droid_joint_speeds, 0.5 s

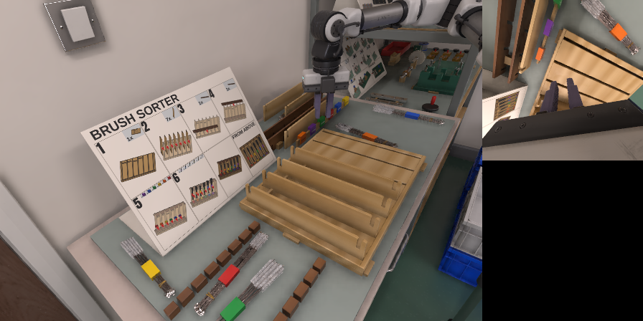R joints 62 101 -83 123 -76 90 -66, 635 10 942, -1 0 -100, -79 -62 0, 18. Torso joints 602. Base. Camera 312 673 1308, 58 -57 -58, -75 -65 -10

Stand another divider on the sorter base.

[0.07, 0.02, -0.07, -0.21, -0.01, -0.03, 0.36, 0.81, 0.000, 0.000, 0.000, 0.000]
